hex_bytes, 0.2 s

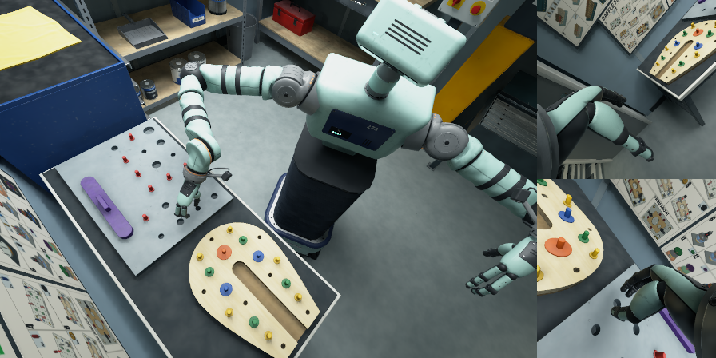R -146 699 319, 0 100 -1, -53 -1 -85, 28, tips 12 19 104, 18 60 105, 3 60 105. L 511 471 113, 0 100 0, 71 0 70, 81, tips 13 10 103, 18 -89 104, 3 -90 105. Base. Camera 794, 11 84 54, 99 -13 0

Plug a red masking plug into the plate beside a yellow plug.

64A6A08057FD7EF8BBA6D800800800800800800800800800800800800800800800000800800800800800800800800800800800800
